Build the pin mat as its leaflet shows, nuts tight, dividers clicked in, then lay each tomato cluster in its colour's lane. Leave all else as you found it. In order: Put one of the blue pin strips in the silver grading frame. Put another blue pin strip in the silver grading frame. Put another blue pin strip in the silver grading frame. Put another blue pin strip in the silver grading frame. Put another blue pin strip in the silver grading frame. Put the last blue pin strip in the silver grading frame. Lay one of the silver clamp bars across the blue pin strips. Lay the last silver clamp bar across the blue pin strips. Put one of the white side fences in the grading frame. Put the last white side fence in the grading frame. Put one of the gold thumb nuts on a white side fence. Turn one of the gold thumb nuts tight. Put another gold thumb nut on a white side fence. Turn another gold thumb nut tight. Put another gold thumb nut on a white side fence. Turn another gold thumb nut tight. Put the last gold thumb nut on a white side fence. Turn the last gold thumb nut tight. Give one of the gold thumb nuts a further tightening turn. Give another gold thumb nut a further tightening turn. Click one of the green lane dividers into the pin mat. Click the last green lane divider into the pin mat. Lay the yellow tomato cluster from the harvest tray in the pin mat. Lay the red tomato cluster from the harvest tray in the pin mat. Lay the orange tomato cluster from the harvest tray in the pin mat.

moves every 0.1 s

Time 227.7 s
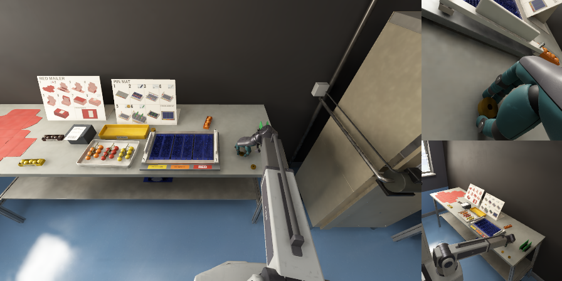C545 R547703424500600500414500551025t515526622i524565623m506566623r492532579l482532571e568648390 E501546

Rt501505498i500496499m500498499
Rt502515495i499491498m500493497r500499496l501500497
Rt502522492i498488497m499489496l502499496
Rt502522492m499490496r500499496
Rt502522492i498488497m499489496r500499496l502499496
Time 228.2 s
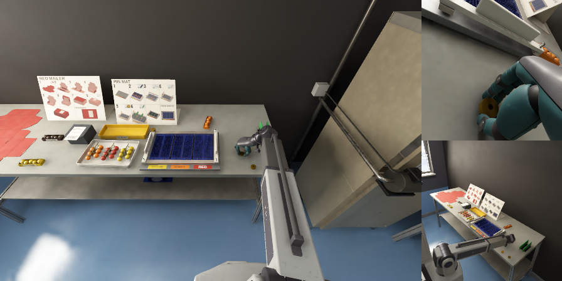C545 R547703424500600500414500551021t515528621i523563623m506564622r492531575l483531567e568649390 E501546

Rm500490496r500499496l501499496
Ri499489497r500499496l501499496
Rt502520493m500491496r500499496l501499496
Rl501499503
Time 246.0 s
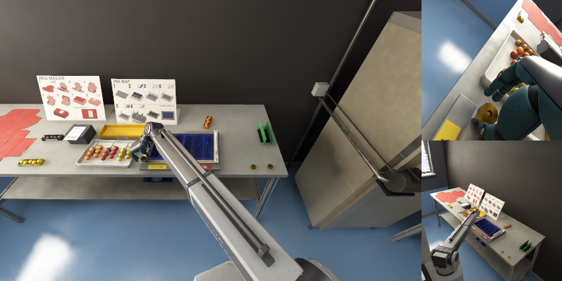C545 R407690404499600500400499501039t511518622i523571623m506572623r492531578l483528571e450637388 E501546

R484500489
R480500498
R483500510
R490500518
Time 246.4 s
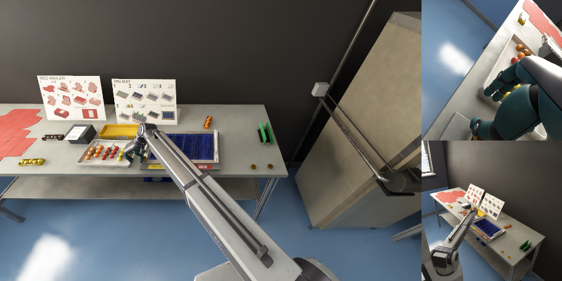C545 R400690404500600500400500502034t522522622i523571623m506572623r492531578l483528571e444638387 E501546

R501500522
R511500521
R519501513
R523502505
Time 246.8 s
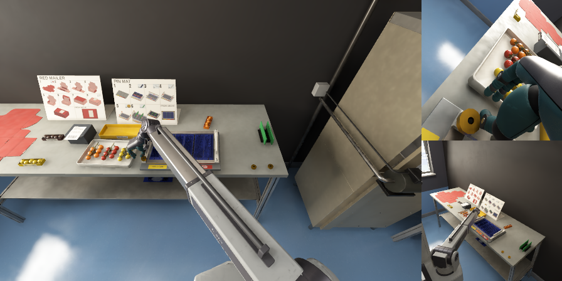C545 R404690410499600500400499502022t514534619i523571623m506572623r492531578l483528571e446637393 E501546

R519502503
R512501503
R509500493
R510499483
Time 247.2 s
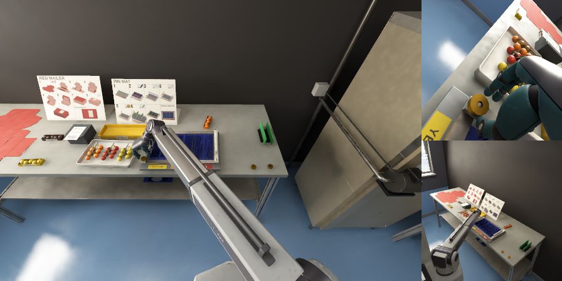C545 R408690410499600500400499502032t515524622i523571623m506572623r492531578l483528571e451638392 E501546

R508499486
hold
hold
hold
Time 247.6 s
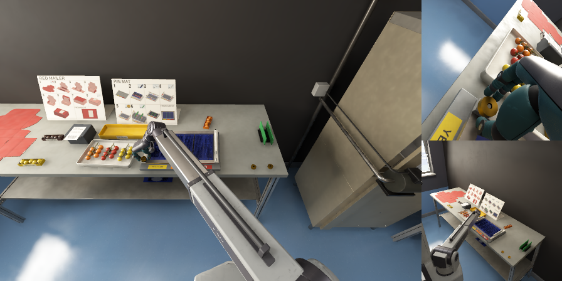C545 R410690406499600500400499502033t515524622i523571623m506572623r492531578l483528571e452638389 E501546

R501486501t500496500i500504500m500504500l500503500
R505473500t500495500i500505500
R520473500500502500500t500496500
R536480499500503500500
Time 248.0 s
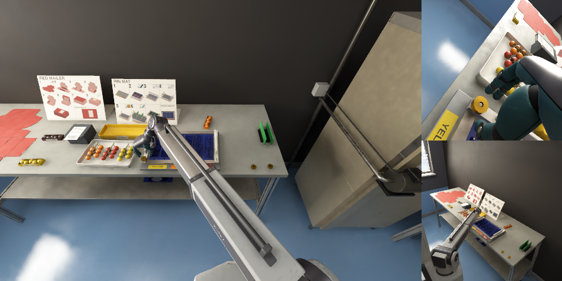C545 R416680406499600501400499503041t515519622i523576623m507576623r492531578l482530570e456630388 E501546

R548489499499504500500l500501500
R553497499499505500500
R555500499500505500500l500501500
R555500498500505499500l500501500
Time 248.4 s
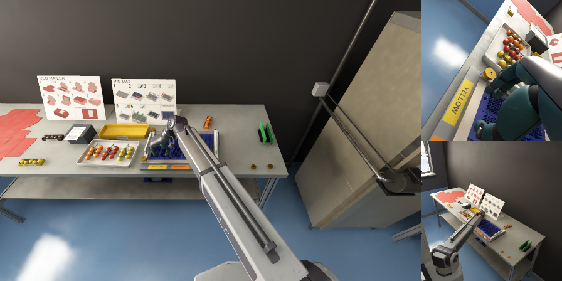C545 R439679405499600501401499511042t515519622i523576623m507576623r491531578l482531570e476628384 E501546

R555500498499505499500
R555500499499505500500l500501501
R555501499500505500500
R555501499500505499500
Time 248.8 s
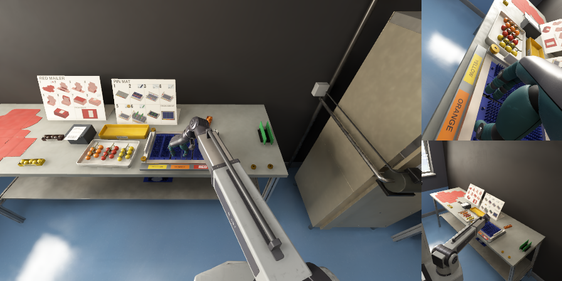C545 R463679404499600500402499519042t515519622i523576623m507576623r491531578l481532571e497628379 E501546

R556500499500505499500
R556500499500505499500
R555501499499505499500
R555501499499505499500
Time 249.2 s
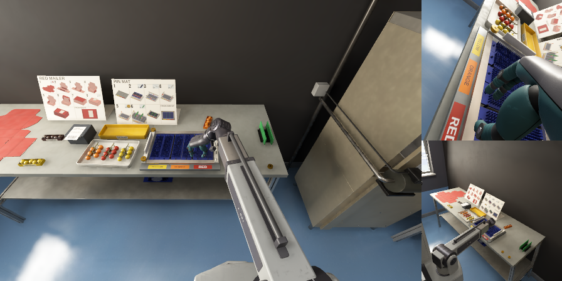C545 R484679403499600500403499525042t515519622i523576623m507576623r491531578l481532571e517628375 E501546

R555501499500505499500
R555500499500505499500
R556500499499505500500
R556501499499505500500
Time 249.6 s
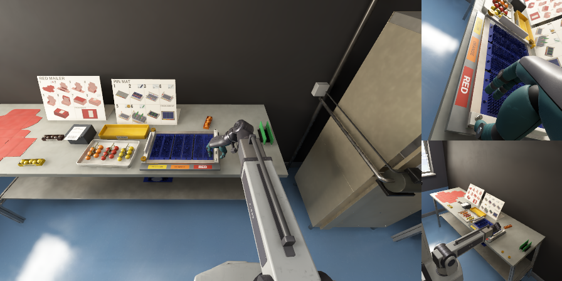C545 R511679401498600500406499534042t515519622i523576623m507576623r491531578l481532571e537628371 E501546

R555501499500505499500
R555500499500505499500
R556500499500505499500
R556501500500505499500
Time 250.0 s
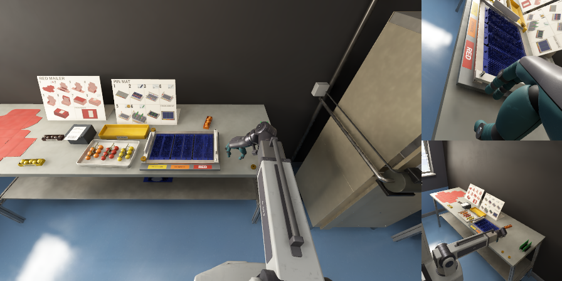C545 R532679400499600501408499540042t515519622i523576623m507576623r491531578l481532571e556628368 E501546

R555501500499505499500
R555500499499505499500
R555500499500505499500
R553500500500505499500
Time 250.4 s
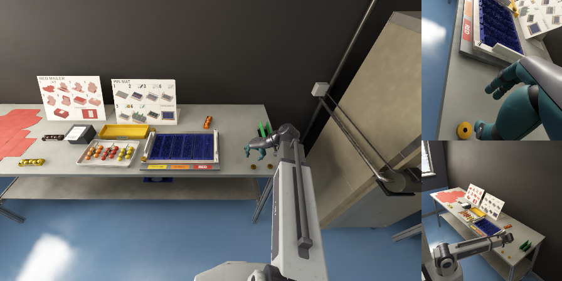C545 R558679399499600501412499548042t515519622i523576623m507576623r491531578l481532571e575628365 E501546

R543501500499504499500
R530501500499503499500
R516500501
hold
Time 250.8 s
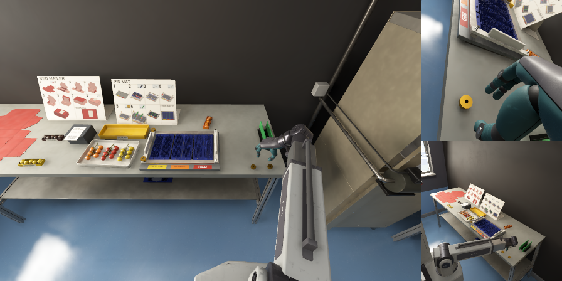C545 R569679399500600500414500551042t515519622i523576623m507576623r491531578l481532571e586628365 E501546

hold
hold
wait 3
R500501501
hold
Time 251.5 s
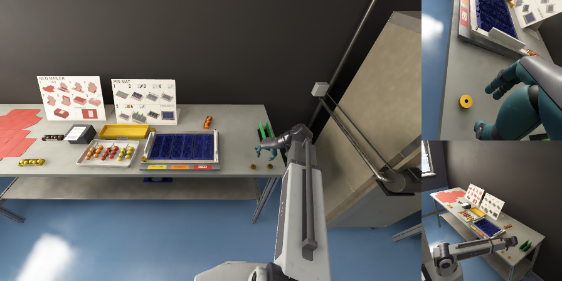C545 R569679399500600500414500551042t515519622i523576623m507576623r491531578l481532571e586628365 E501546

R500501501
hold
hold
R494508501
R488517503
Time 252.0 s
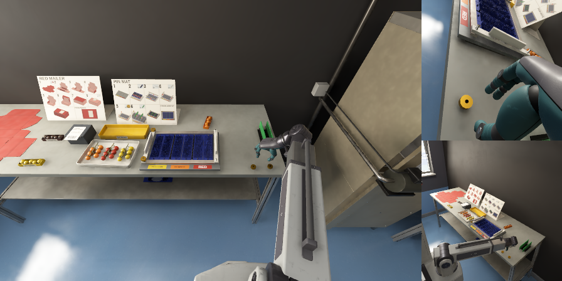C545 R568681399500600500414500551042t515519622i523576623m507576623r491531578l481532571e585629365 E501546

R484524504501500500500
R482528504
R486526503
R491523502
